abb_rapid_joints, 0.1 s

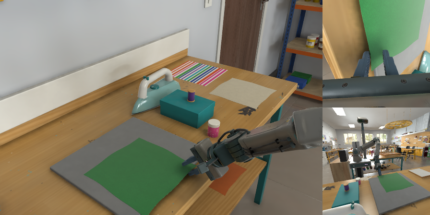R joints -80 61 -56 121 -30 -19 0, 561 238 27, 70 -2 -71, 71 -1 70, 25. Torso joints 550. Camera 174 872 659, 54 -68 -49, -79 -62 0
MoveAbsJ [-79.7,61.1,-55.6,121.1,-30.4,-19.0,-0.5], vmax, fine, tool0;
g_MoveTo 25.3;
Set_torso [550.0];

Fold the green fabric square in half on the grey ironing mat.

MoveAbsJ [-79.4,60.2,-55.6,121.1,-31.0,-18.5,-0.7], vmax, fine, tool0;
g_MoveTo 0.3;
